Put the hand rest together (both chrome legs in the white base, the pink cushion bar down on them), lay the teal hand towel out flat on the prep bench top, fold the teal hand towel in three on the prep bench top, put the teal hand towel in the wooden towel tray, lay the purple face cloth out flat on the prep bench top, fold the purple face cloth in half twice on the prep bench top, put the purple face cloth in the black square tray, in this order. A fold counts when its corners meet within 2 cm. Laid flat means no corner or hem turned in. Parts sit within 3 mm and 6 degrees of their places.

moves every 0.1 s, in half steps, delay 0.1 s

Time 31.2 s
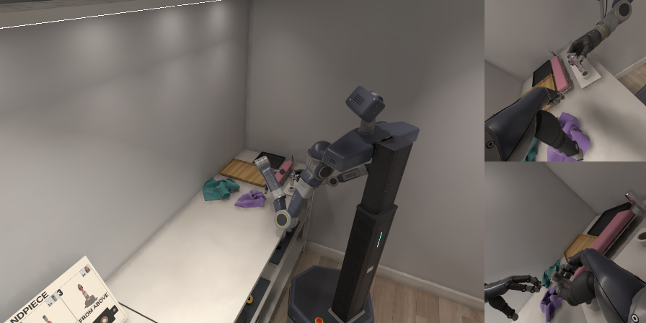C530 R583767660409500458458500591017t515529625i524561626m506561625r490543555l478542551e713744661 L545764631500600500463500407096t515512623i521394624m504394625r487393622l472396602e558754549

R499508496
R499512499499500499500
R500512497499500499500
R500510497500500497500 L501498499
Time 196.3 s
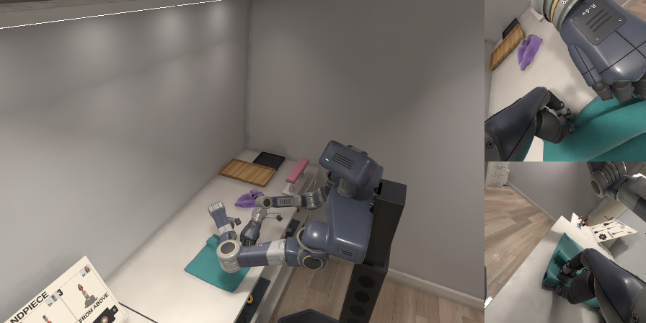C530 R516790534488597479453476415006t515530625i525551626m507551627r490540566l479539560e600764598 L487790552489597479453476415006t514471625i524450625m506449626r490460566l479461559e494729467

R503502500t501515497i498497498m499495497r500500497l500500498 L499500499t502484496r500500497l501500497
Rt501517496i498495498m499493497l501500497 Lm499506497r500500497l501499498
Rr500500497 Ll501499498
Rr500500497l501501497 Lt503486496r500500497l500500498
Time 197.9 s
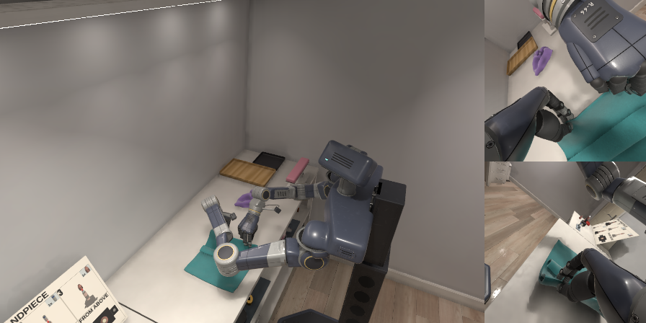C530 R513773529493599487453485413002t515533625i524551626m507550626r490542556l478542551e585753603 L483773546493599487452485413000t514467624i524452625m507451625r490458556l478458551e492724458

R490470471507500496500 L487468471509500495500r500499500
R487472468507500496500 L486470470509500495500
R487472468509502495500 L486472470509500495500
R489474470510502496500 L484474471507500496500
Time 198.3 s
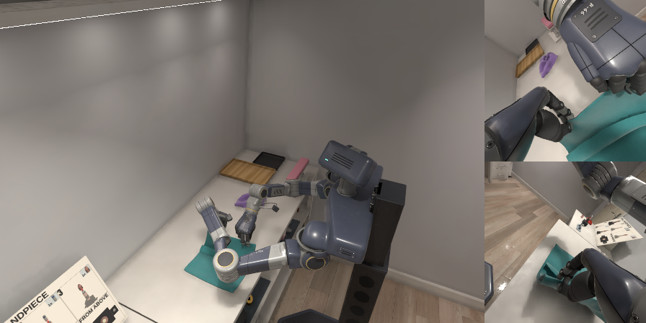C530 R510767522496600493452492413002t515533625i524551626m507550626r490543556l478542551e574746602 L480766540497600494452493413000t514466624i524451625m507451625r490457556l478458551e491723451

R487476471509500498500 L486474470507500496500
R485476468507500496500 L487476468510502496500
R483478467507500496500e453462475 L486480467509500495500
R483482467507500496500 L485482465507500496500
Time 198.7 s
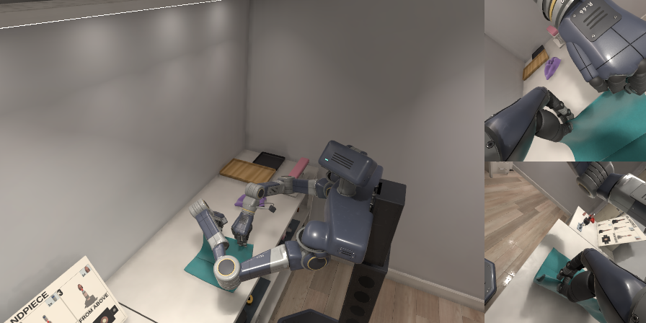C530 R507761516499600500452500412002t515533625i524551626m507550626r490543556l478542551e563738597 L477761533500600500451500413000t514466624i524451625m507451625r490457556l478458551e492724444

R485484465507500496500 L485484465506500497500e504498478
R486484464506500497500 L485486468504500496500
R488486465506500497500 L485486468504500496500
R489490470506500497500 L486488470506500497500
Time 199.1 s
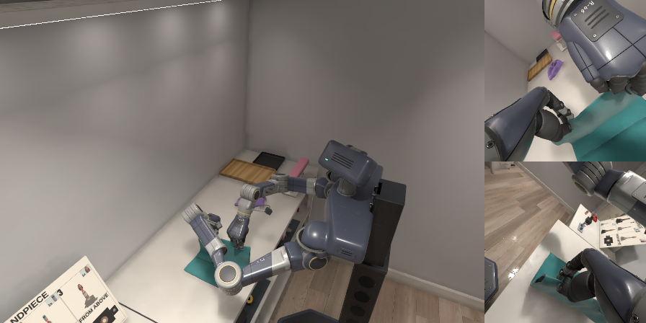C530 R503758508502600505452506413002t515533625i524551626m507549626r490543556l478542551e554731591 L473758526503600505452506413000t514466624i524451625m507451625r490457556l478458551e494725438

R491490475 L489490475504500499500
R497494484501500499500 L494492484501500499500
R500496494 L499496493
hold
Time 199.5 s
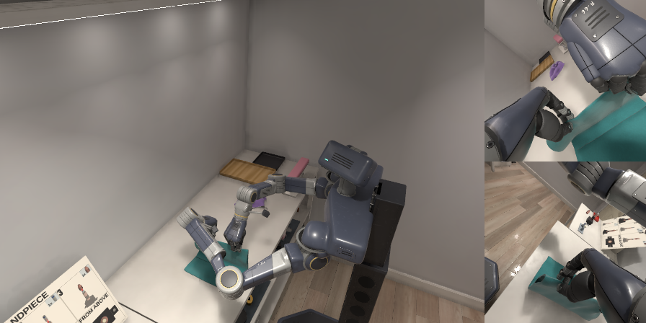C530 R501757503504600508452509413002t515533625i524551626m507549626r490543556l478542551e549727585 L470756521504600508452509413000t514466624i524451625m507451625r490457556l478458551e495726435

L501498501500500500500
hold
hold
hold
hold
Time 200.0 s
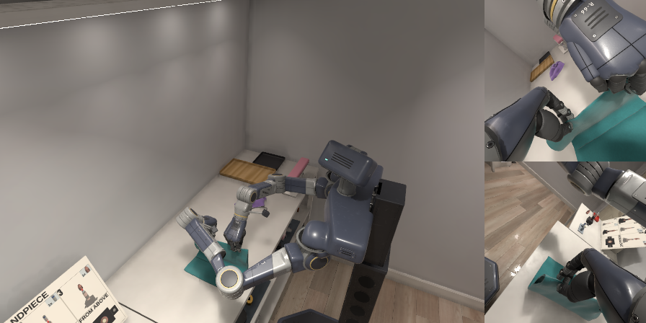C530 R500756504504600508452509413002t515533625i524551626m507549626r490543556l478542551e549727585 L470756521505600508452509413000t514466624i524451625m507451625r490457556l478458551e495726435

hold
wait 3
R503496497 L501496499
R502492496 L500492497
R500484494 L499486496
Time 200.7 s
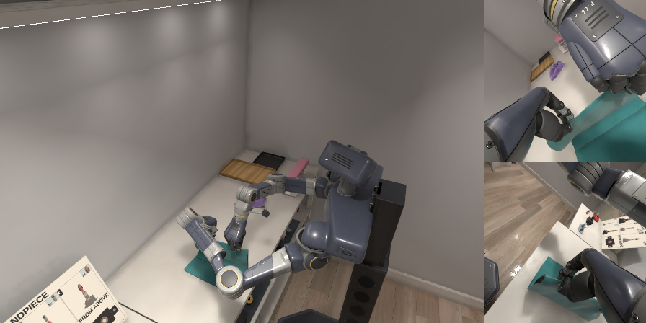C530 R500756503504600508452509413002t515533625i524551626m507549626r490543556l478542551e549727585 L470756520505600507452509413000t514466624i524451625m507451625r490457556l478458551e495726435

R500478494 L498480491e497484497
R500474492 L498474489
R499472490 L498472489
R499474490 L498474489
